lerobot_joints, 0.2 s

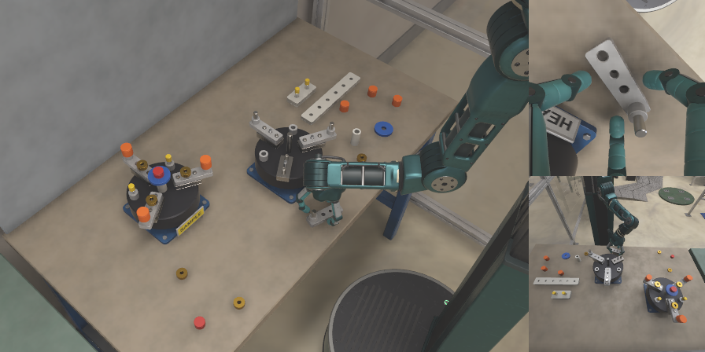R joints -23 1 84 -37 -102 -66, 354 47 27, 1 0 -100, 5 100 0, 62, tips 0 -39 152, 34 20 152, -35 20 152. Torso joints 842. Camera 120 824 1221, 28 -53 -80, -88 -48 1
{"j1.pos": -23.2, "j2.pos": 1.2, "j3.pos": 83.6, "j4.pos": -36.5, "j5.pos": -102.0, "j6.pos": -66.2, "grip.pos": 42, "thumb_x.pos": 0.0, "thumb_y.pos": -39.1, "thumb_z.pos": 152.2, "index_x.pos": 34.1, "index_y.pos": 19.7, "index_z.pos": 151.9, "middle_x.pos": -34.6, "middle_y.pos": 20.0, "middle_z.pos": 152.2, "t1.pos": 842.0}

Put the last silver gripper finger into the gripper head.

{"j1.pos": -23.3, "j2.pos": 1.7, "j3.pos": 81.3, "j4.pos": -36.3, "j5.pos": -100.5, "j6.pos": -65.1, "grip.pos": 42, "thumb_x.pos": 0.0, "thumb_y.pos": -39.6, "thumb_z.pos": 152.2, "index_x.pos": 33.8, "index_y.pos": 20.0, "index_z.pos": 152.0, "middle_x.pos": -34.2, "middle_y.pos": 20.0, "middle_z.pos": 152.2, "t1.pos": 842.0}
